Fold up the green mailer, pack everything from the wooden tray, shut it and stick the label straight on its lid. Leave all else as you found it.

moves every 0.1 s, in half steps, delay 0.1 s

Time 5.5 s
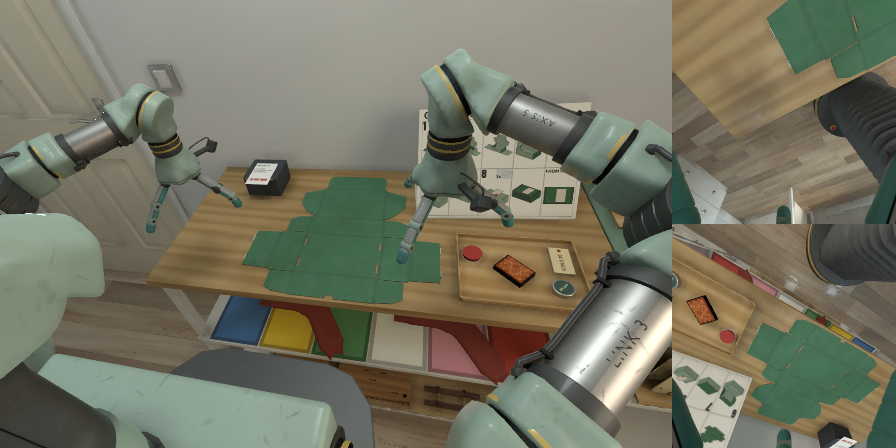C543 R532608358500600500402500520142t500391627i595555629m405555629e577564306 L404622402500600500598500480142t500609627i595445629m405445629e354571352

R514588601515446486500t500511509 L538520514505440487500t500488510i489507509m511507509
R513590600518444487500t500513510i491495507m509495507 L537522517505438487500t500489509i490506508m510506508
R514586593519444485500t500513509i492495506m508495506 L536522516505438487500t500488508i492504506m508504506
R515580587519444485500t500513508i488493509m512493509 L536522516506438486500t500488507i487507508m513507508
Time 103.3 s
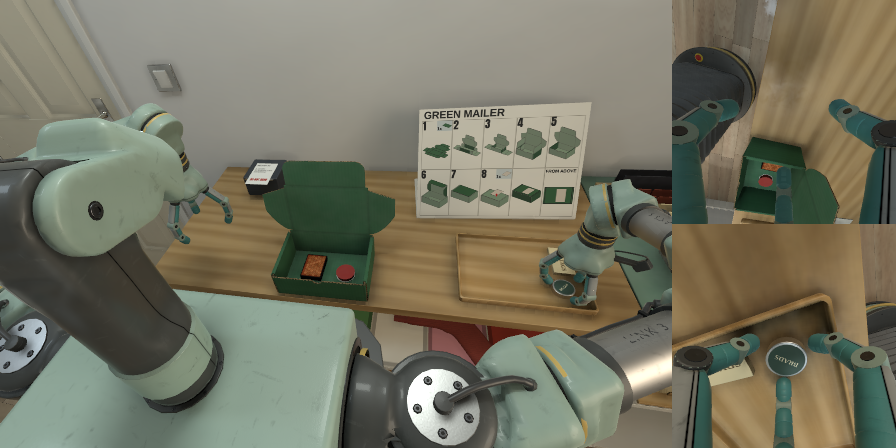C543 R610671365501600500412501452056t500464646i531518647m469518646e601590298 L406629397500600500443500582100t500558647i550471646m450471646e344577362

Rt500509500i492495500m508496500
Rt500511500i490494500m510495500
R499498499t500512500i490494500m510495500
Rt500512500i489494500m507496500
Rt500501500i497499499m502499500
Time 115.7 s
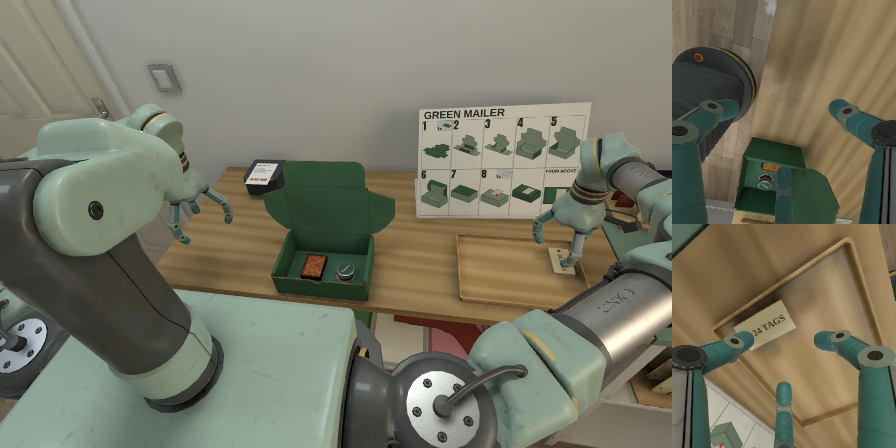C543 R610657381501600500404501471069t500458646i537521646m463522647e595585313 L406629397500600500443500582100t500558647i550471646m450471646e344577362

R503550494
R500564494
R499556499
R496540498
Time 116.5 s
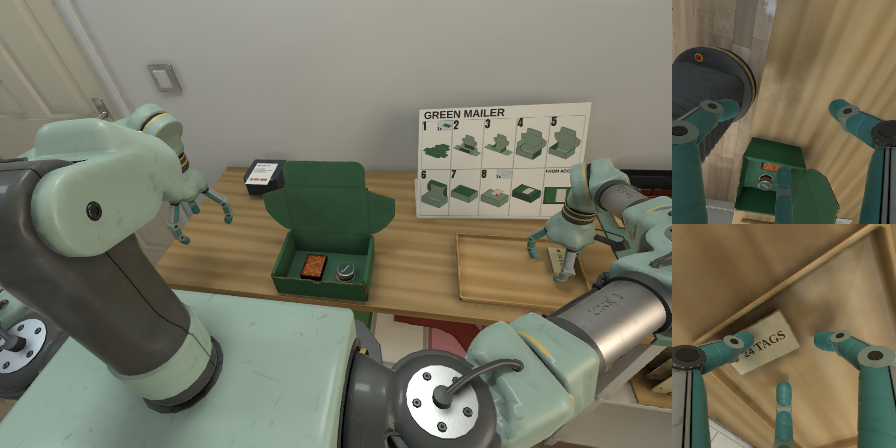C543 R610670381501600501404502471070t500457646i537521646m463522647e595592314 L406629396500600500443500582100t500558647i550471646m450471646e344577362

R473508506
R474506505498498504500
R480504502t500504500
R486494499t500505500
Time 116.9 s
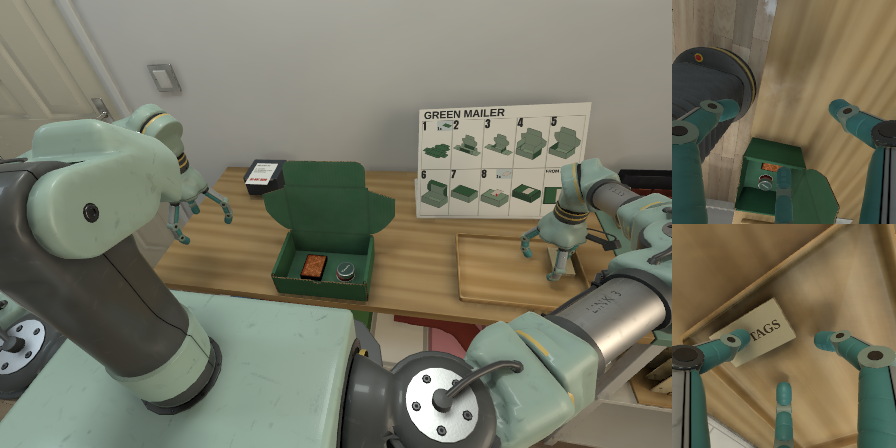C543 R606670383503600501404503472072t500453647i537521646m463522647e594591315 L406630397500600500443500582100t500558647i550471646m450471646e345577363

R494482497t500506500
R510472496t500505500
R526468498t500501500
R535478500t500499500
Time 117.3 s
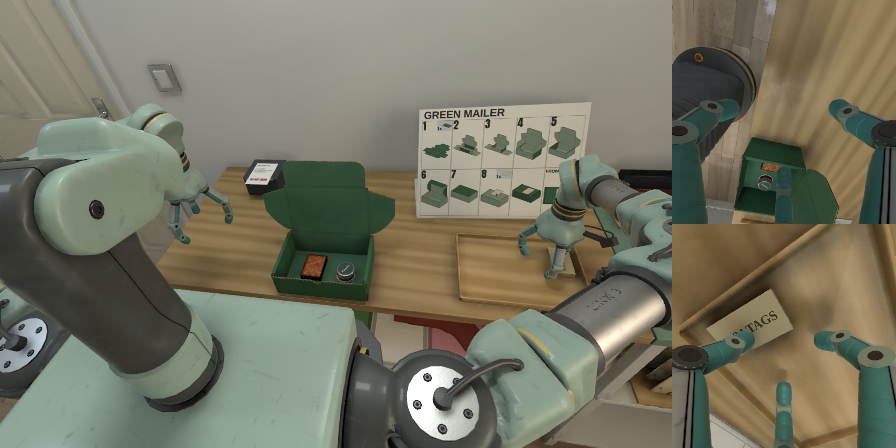C543 R606668383501600500404501471069t500459647i537521646m463522647e594590315 L406630397500600500443500582100t500558647i550471646m450471646e344577362

R534490501t500498500
R523496501
hold
L499498499
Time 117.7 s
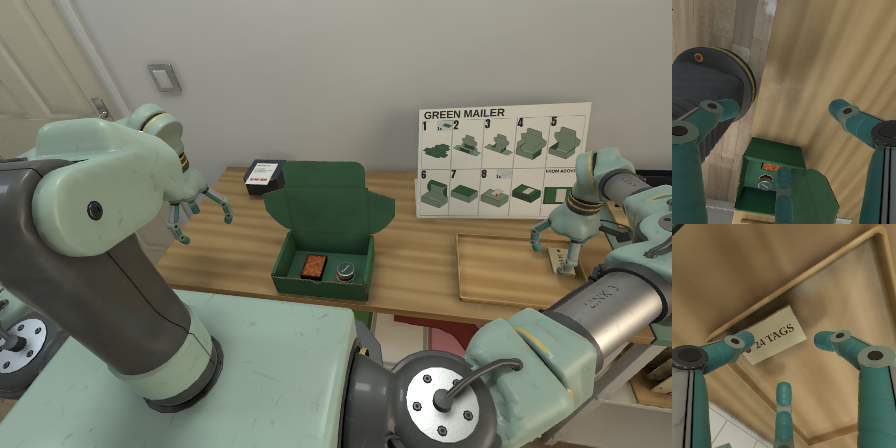C543 R612666383500600500404500471070t500457647i537521646m463522647e593589317 L406629397500600500443500582100t500558647i550471646m450471646e344577362

R497496497
hold
hold
R505510490
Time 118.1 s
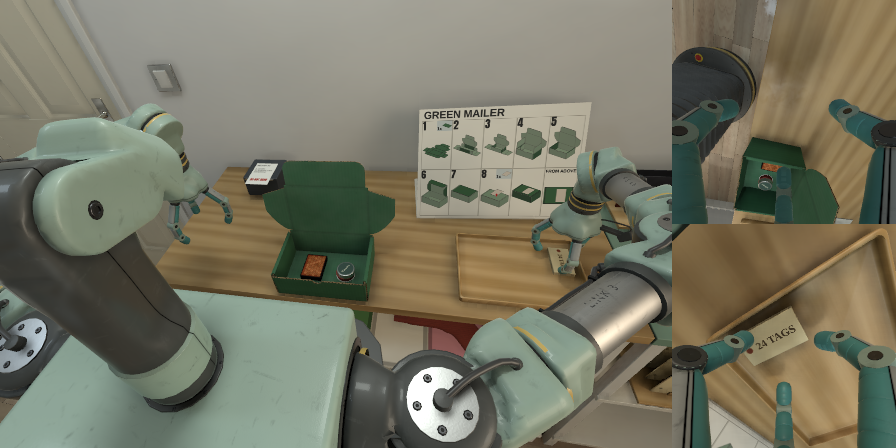C543 R612666383500600500404500471070t500457647i537521646m463522647e593589317 L406629397500600500443500582100t500558647i550471646m450471646e344577362

R508522482
R508528482
R502524490
R497518497
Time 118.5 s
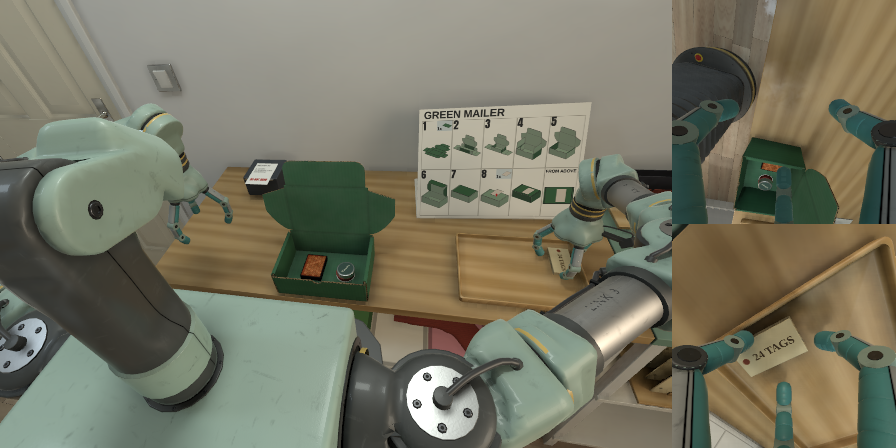C543 R613669381500600500404500471070t500457647i537521646m463522647e594591315 L406629397500600500443500582100t500558647i550471646m450471646e344577362

R494510497
R487508498t500498500
R482502501
R477498499
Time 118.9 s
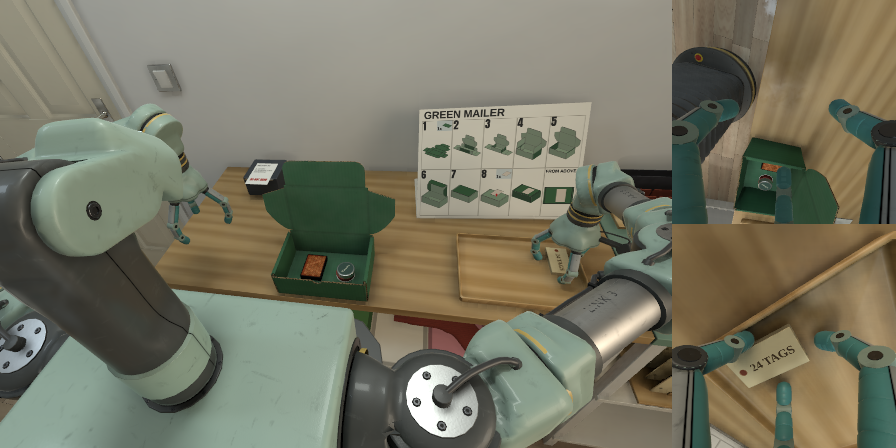C543 R612672381500600500404500471069t500457647i537521646m463521646e594593316 L406629397500600500443500582100t500558647i550471646m450471646e344577362

R477496499
R483496499
R489496500
R494488500
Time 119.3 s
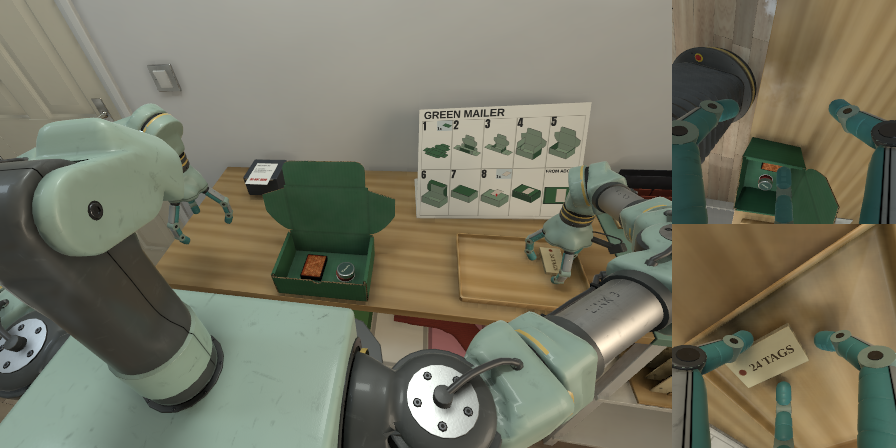C543 R609672381500600500404500471070t500457646i537521646m463521646e594592315 L406629397500600500443500582100t500558647i550471646m450471646e344577362

R501480499
R515482502
R524490505
R520506504
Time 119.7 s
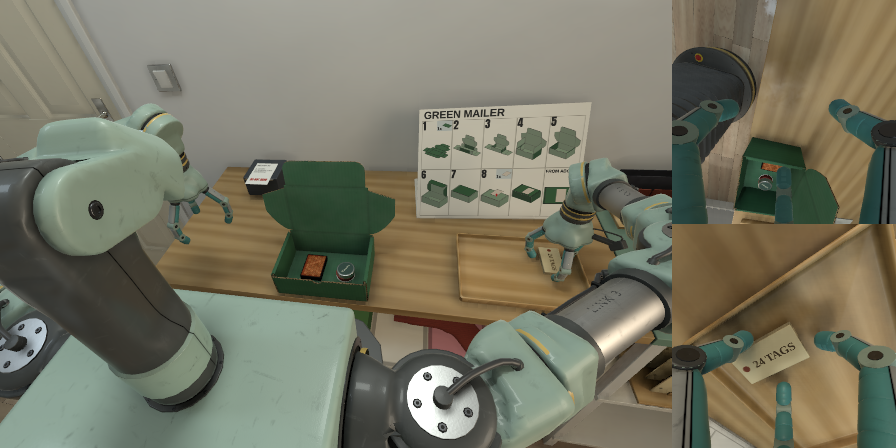C543 R610670382500600500404500471070t500457646i537522646m463521647e594591315 L406629397500600500443500582100t500558647i550471646m450471646e344577362

R508516500
R500514497
hold
hold
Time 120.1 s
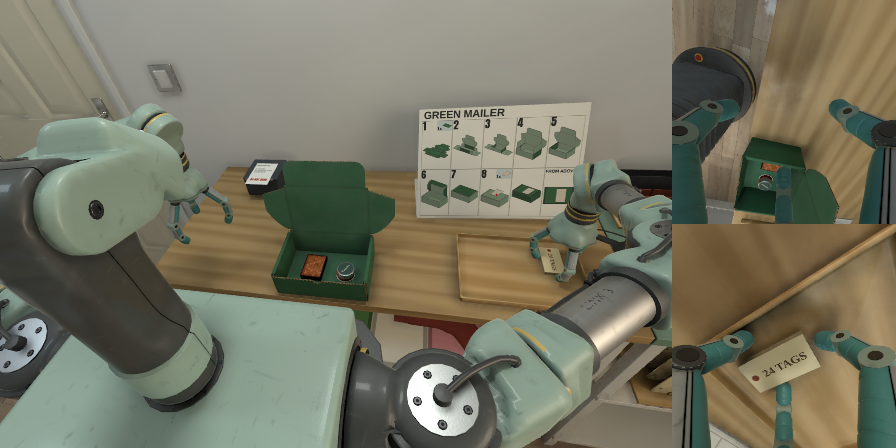C543 R612672383500600500404500471070t500457646i537522646m463521646e593593317 L406629397500600500443500582100t500558647i550471646m450471646e344577362

hold
hold
R496500498t500508500i496498500m507496500
R493500498t500505500m504498500
Rt500505500i496498500m504498500
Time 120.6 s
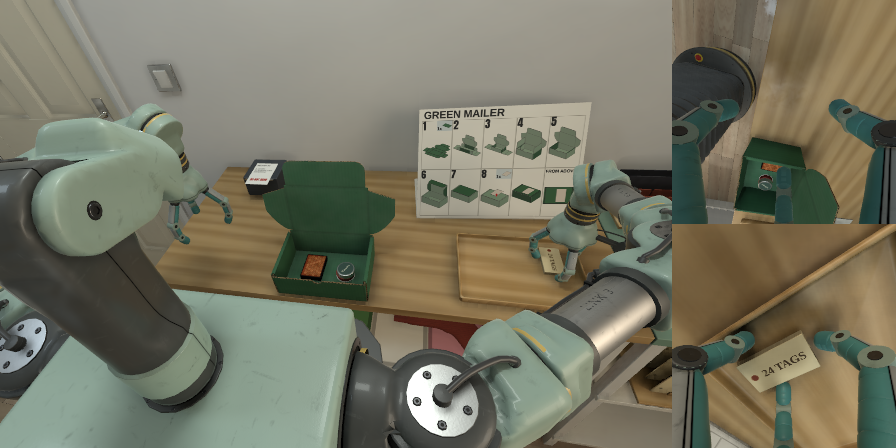C543 R612672383500600500404500471065t500460647i536521646m464520646e593593317 L406629397500600500443500582100t500558647i550471646m450471646e344577362

R497502500t500505500i496498500m505498500
Ri496498500
Rt500505500
Rt500505500i496498500m504498500
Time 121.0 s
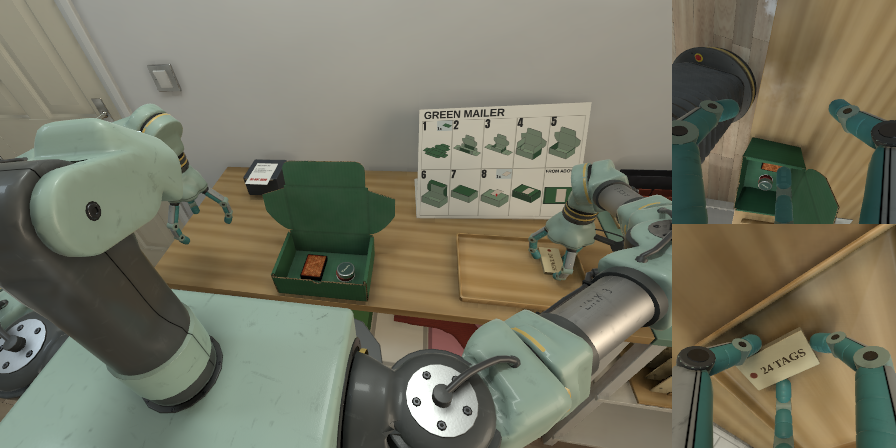C543 R611672383500600500404500471057t500466646i532519646m467518646e593593317 L406629397500600500443500582100t500558647i550471646m450471646e344577362

Rt500505500i496498500m504498500
Rt500499500m504498500
Rt500505498i493496498m507496498
Rt500512496i486491495m515491495
Rt500518494i480488493m521488492
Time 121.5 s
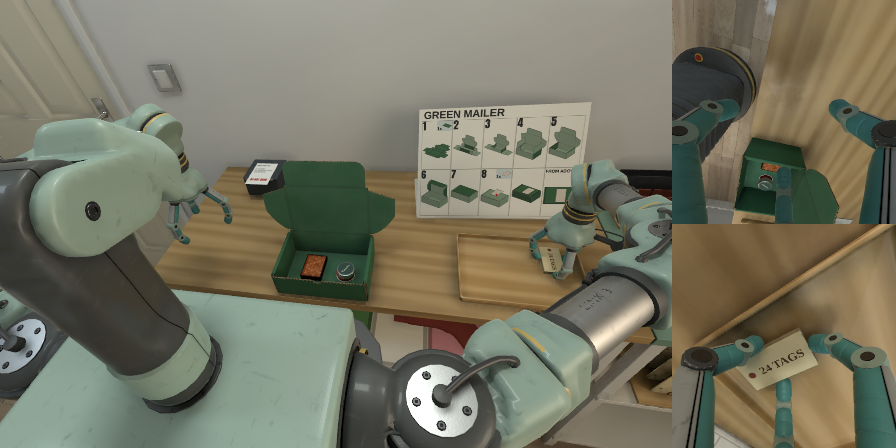C543 R611672383500600500404500471053t500468647i530518646m469518646e593593317 L406629397500600500443500582100t500558647i550471646m450471646e344577362

Ri484490493
R499500496t500517494i487492495m519486492
Ri491495497m516484493
Rt500516494m516483492
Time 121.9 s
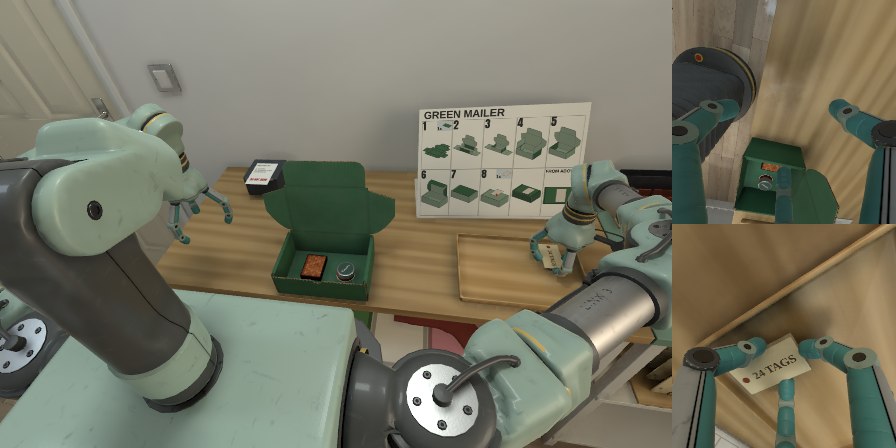C543 R612672383500600501404501471042t500471646i522512644m473519645e593593317 L406629397500600500443500582100t500558647i550471646m450471646e344577362

Rm515482493
R497486494
R497460494m514481492
R490422495t500517493i492496497m516480491
R478386496
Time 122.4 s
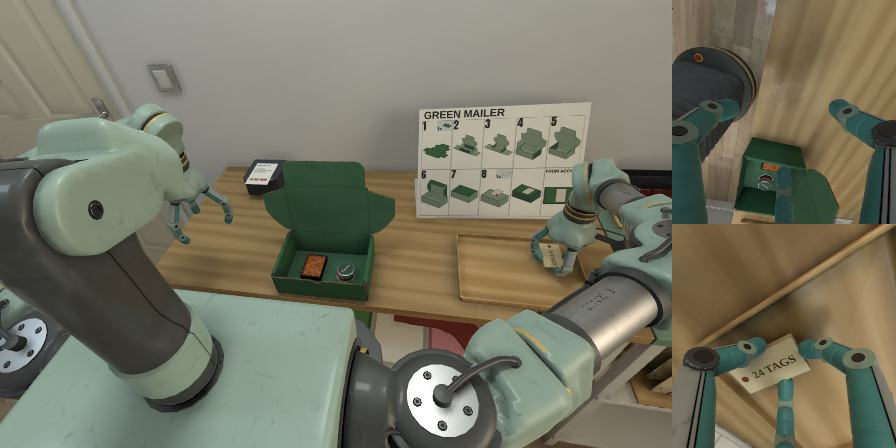C543 R611670383500600500404500471042t500471646i521513644m472518646e594592316 L406629397500600500443500582100t500558647i550471646m450471646e344577362

R454386494t500516494i493496497m515480492
R427418491
R403460486
R387484484i495496498m516480491
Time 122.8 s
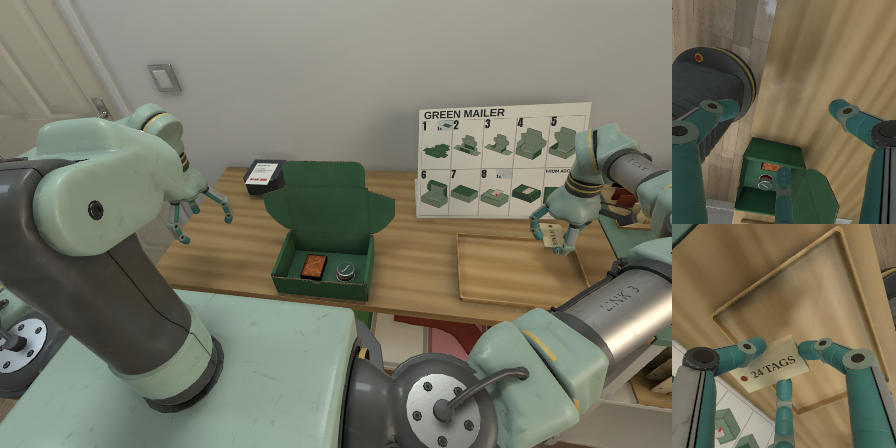C543 R604652382501600501404501471042t500471646i520513644m471517646e595582312 L406629397500600500443500582100t500558647i550471646m450471646e344577362

R375492482
R361494478i497496499m516480491e494490511
R348496479500498500500
R339496482
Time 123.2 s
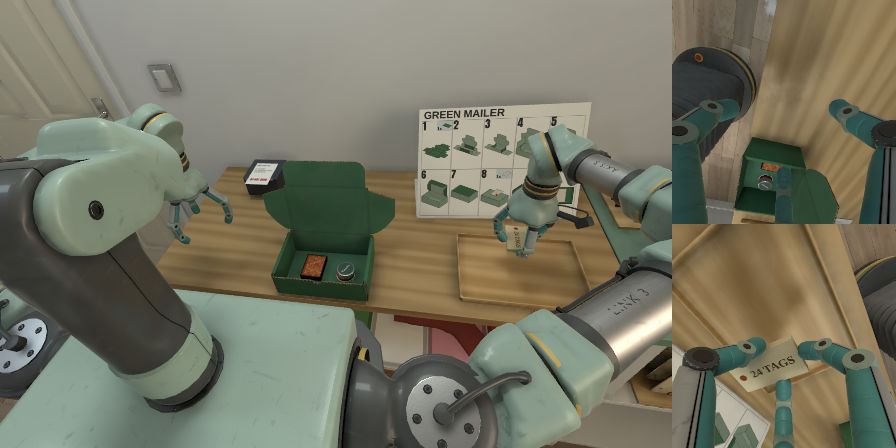C543 R581650379501600500404501471042t500470646i520513644m470516646e596580311 L406629397500600500443500582100t500558647i550471646m450471646e344577362

R336498487
R339498493t499517494i498497499
R343498503
R347498513500498503500
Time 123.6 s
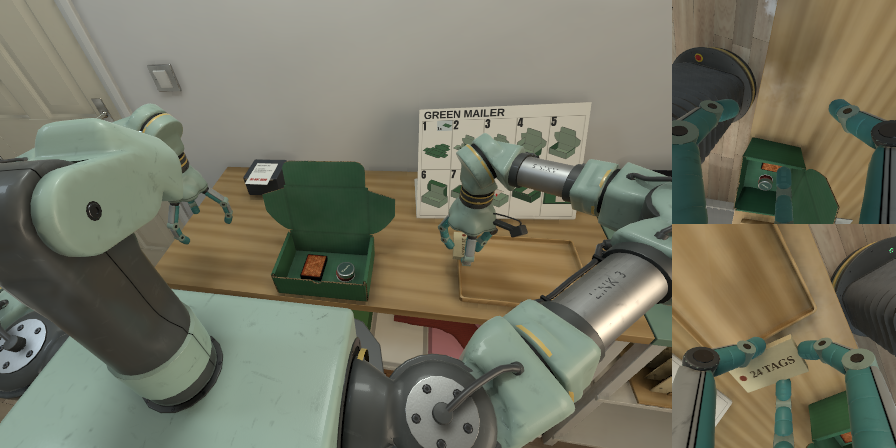C543 R550650377502600500405502470042t500470646i520512644m470516646e591579321 L406629397500600500443500582100t500558647i550471646m450471646e344577362

R350498520e424502597
R356496524e414502595
R360496525t499517494i499498500e403498592
R363498522e399506585
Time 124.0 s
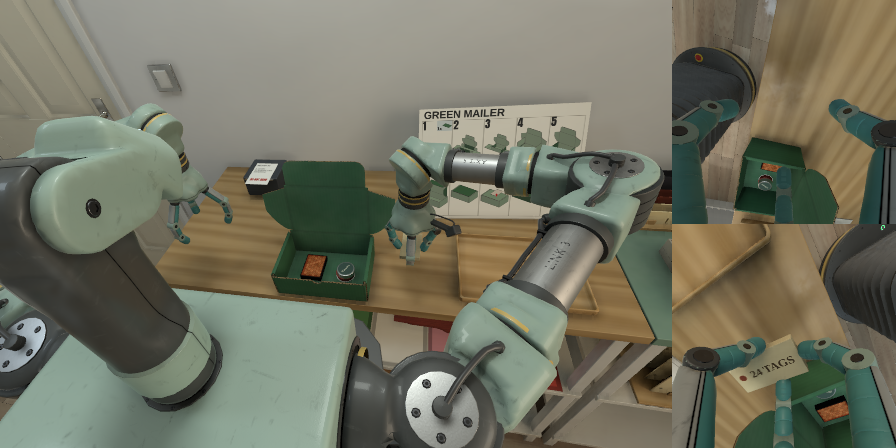C543 R522650381501600500405501469042t500470646i520512644m470516646e577579339 L406629397500600500443500582100t500558647i550471646m450471646e344577362

R363498522t499517493i500497500e395510578
R363496520e392510569
R366500520
R368504518
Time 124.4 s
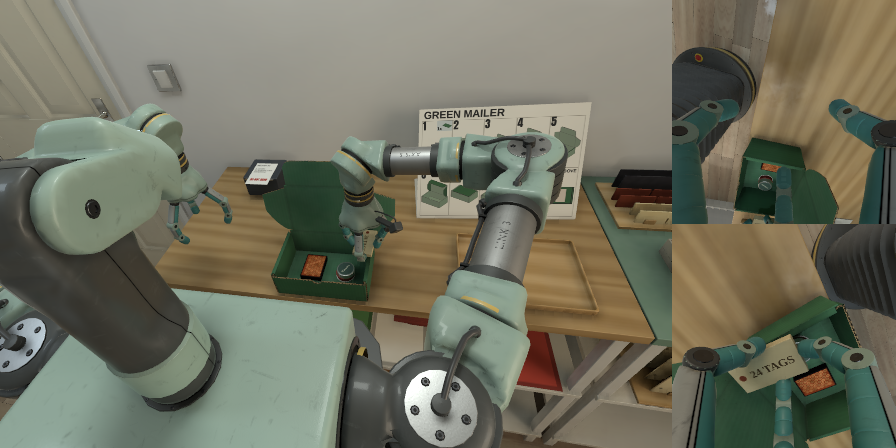C543 R496650386501600500405501469043t500470646i522512645m470516646e557580354 L406630397500600500443500582100t500558647i550471646m450471646e344577362

R375520517
R386542512t499517493i498499499
R416566506
R453582499
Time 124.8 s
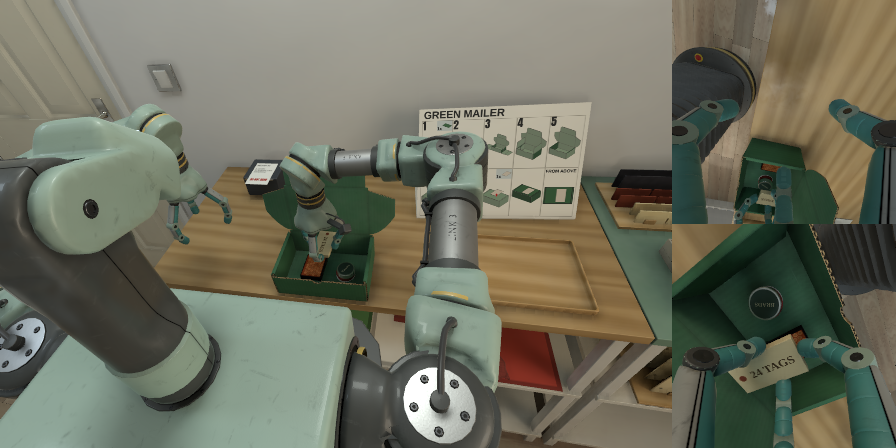C543 R471654390501600500405501469043t500470646i522511645m470516646e535584363 L405630397500600500443500582100t500558647i550471646m450471646e344577362

R485578498
R499560499
R501534499
R500514497
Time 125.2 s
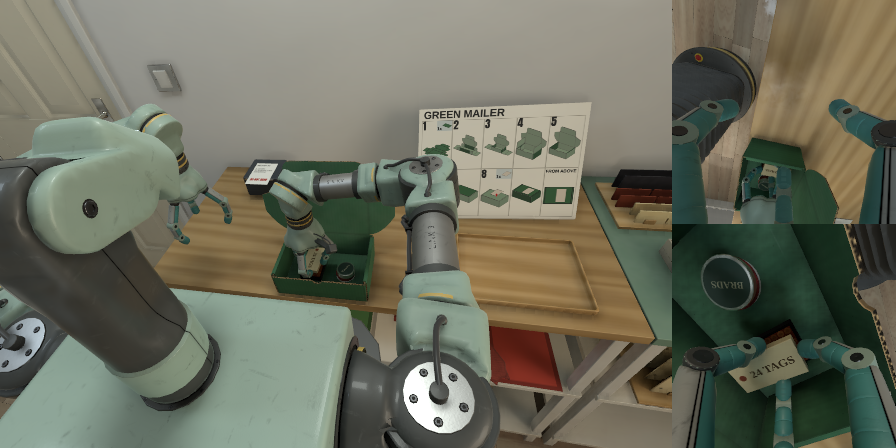C543 R465668390501600500405501469043t500471646i521511644m470516646e529594365 L406630397500600500443500582100t500558647i550471646m450471646e345577363

R500504497
Rt499517494i499500500
hold
hold
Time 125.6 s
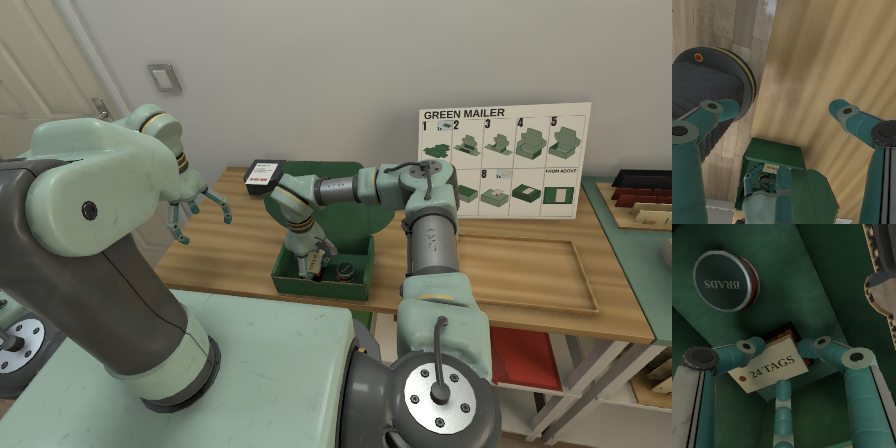C543 R465669390500600501405501469043t500470646i522511645m471516646e528595365 L406629397500600500443500582100t500558647i550471646m450471646e344577362

hold
hold
L504496499
hold
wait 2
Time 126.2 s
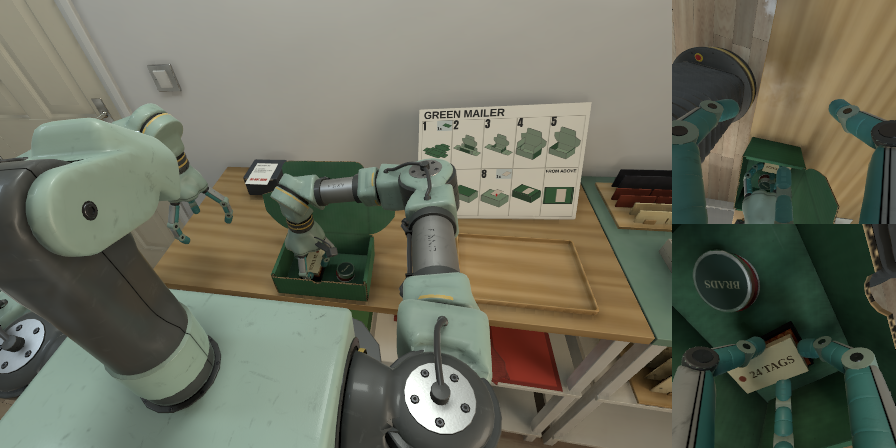C543 R465669390500600501405501469043t500470646i522511645m471516646e528595365 L406629397500600500443500582100t500558647i550471646m450471646e345577363

R501502499t499513496i499500500m513486494
R503500500t500505499m504495499
R503498500t500499500i501500500m499500500
R504492499t500498500i502501500m498500500
R504468499t500497500i503502500m497501500
R506436497t500496500i504503500m497501500 L509498495t500498499i499500500m501501500
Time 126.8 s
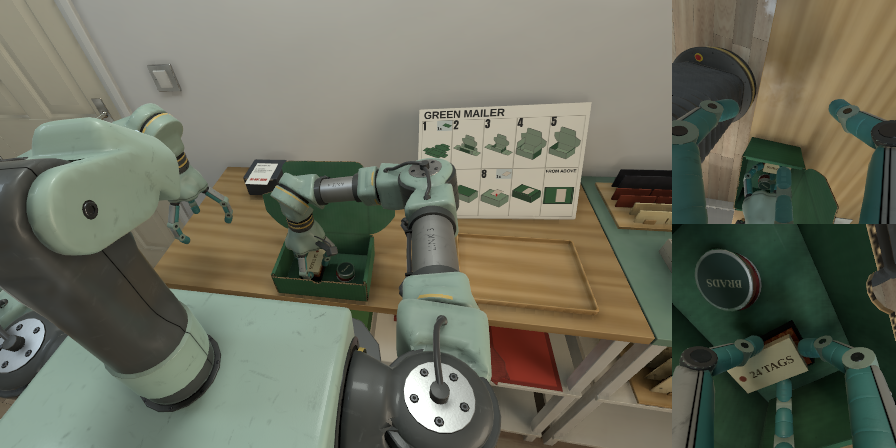C543 R465669391500600500405501469047t500467646i523512645m469518646e528595365 L406629397500600500443500582100t500558647i550471646m450471646e345577363

R514404495t500492500i510506501m494504500 L544498486500504497500t500494500i494503501m506504501
R532390490500498500500t500496500i508505501m497502500 L585502477499508493500t500496500i497502500m503502500
R571400483500494503500t500493500i510507501m495503500 L606508473499512490500t500496500i494504500m506504500
R612424474501486504500t500496500m498501501 L607514478500512489500t500489499i486508498m514508498
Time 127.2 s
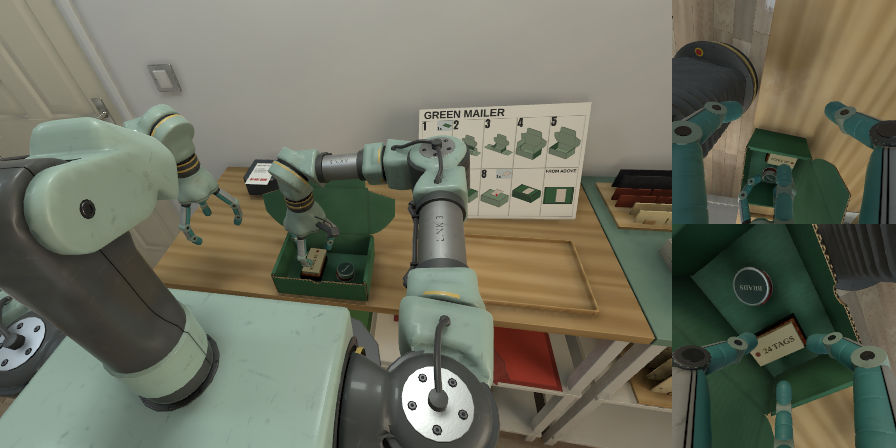C543 R468652390500600501405501468061t500461646i531517646m464520646e532585364 L416630394503600499446502584092t500554647i547473647m454473647e349578366

R634446469502474509500t500489500i511507501m491505501 L599520480500512489500t500499500i497502500m503501500
R639458468504464510500t500496500i505503500m498502500 L594522481500512489500t500498500i498501500m502501500
R639472468505460512500t500490500i510505500m492505500 L583522484500510489500t500500501
R639482468504462510500t500497500i504502500m498502500 L573524485500510489500t500496500i498501500m502501500
